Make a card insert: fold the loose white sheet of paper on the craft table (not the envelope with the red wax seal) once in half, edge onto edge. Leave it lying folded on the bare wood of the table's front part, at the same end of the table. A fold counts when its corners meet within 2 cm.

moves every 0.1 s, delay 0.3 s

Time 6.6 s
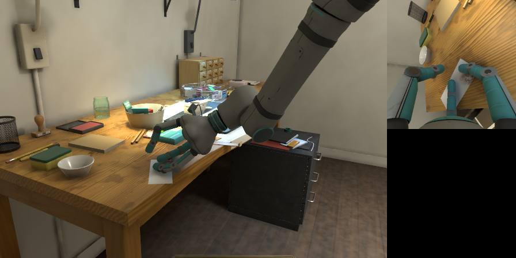C518 R475583439417556506555583497039t500470679i526515679m475515679e576466372

R510502493499493500500
R509502494499494500500i499502500
R505502495
hold
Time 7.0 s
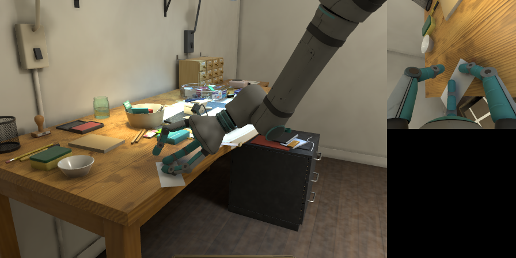C518 R480582435417555495555583504040t500470679i526515679m475515679e580466375

R501502499
hold
R500501499t500505500i495499500m503499501
R499496499i495498500m504498500
R501491498500499500500t500505500i495497500m504497500
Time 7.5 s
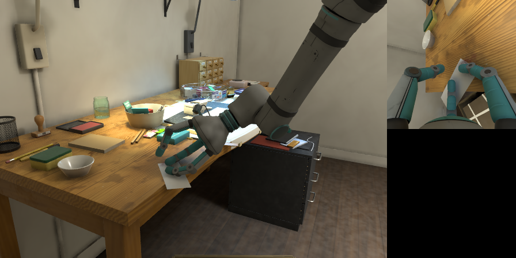C518 R482583434417555491555583506040t500470679i526515679m474515679e582466376

R513491493500497505500t500503499i496497498m504497498
R528496487499495510500t500511495i487492493m514492493
R535498483498493513500t500503499i496497498m504498498
R535500483498493513500t500507497i491495495m509495495
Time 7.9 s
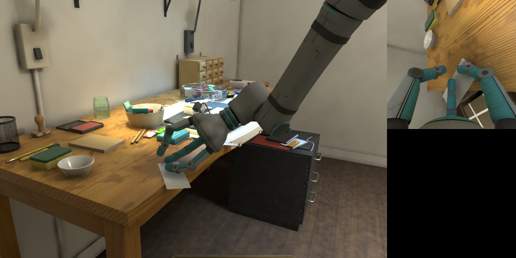C518 R482580433417554490554584507029t500476679i521513679m478512679e582465376

R533512481497493512500t500495502i506503503m495503503
R529524481497493511500t500495503i507504504m494503504
R514527487498495507500
R498522495i503502502m497502502
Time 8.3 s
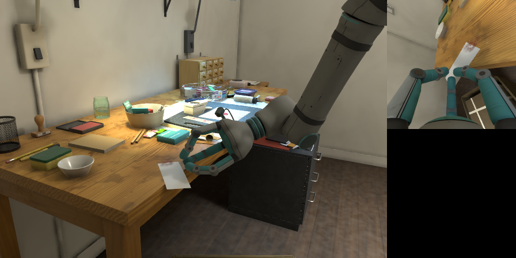C518 R497580426410539481538592509010t500483676i512507674m487507674e589465379

R488513497
R485505496
R483499496
R485499495
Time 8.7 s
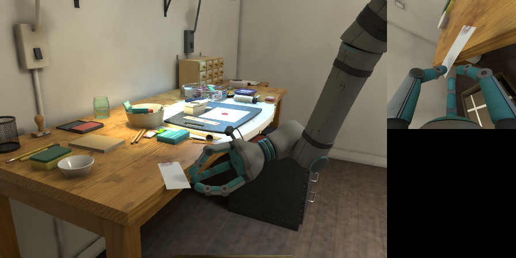C518 R501590421408531475530595508025t500477679i520511679m481511679e591476385

R491500497
hold
hold
hold
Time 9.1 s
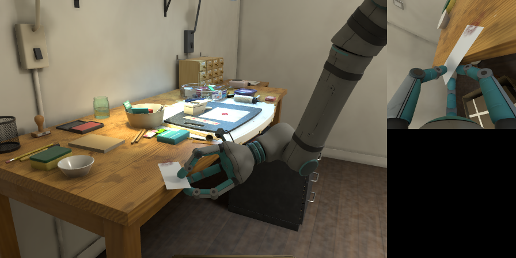C518 R494590419408531475530595508026t500477679i520511679m481511679e587478383

R498499501t500506500i496498500m504498500
R496498501
R496498501t500506500i496497500m504497500
R496498501t500506500i496497500m504497500
R496498500t500506500i496497500m504497500
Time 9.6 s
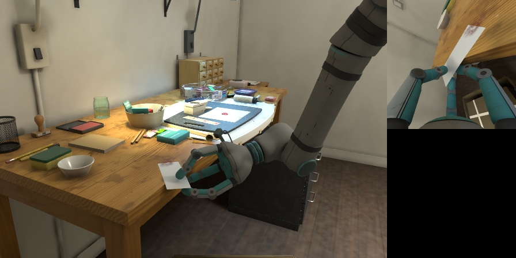C518 R493590419408531475530595508021t500480679i518511679m482510679e586478383

R496498500t500506500i495497500m505497500
R497499500t500506500i495497500m505497500
Rt500506500i495497500m505497500
Rt500507499i494497499m506497499
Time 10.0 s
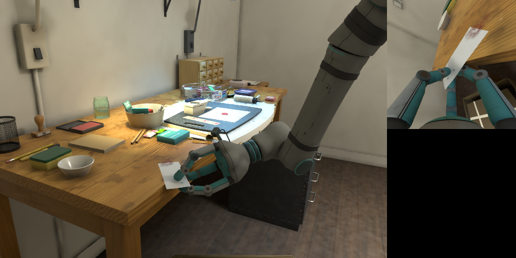C518 R492590419408531475530595508008t500488679i513507679m487507679e585478382

R500498500498501500500t500508498i493496498m507496498
R500490500491506499500t500505497i496497497m505497497
R498482500482512498500t500517491i482489488m519489488
R492479502474517498500t500528482i469482475m532481475
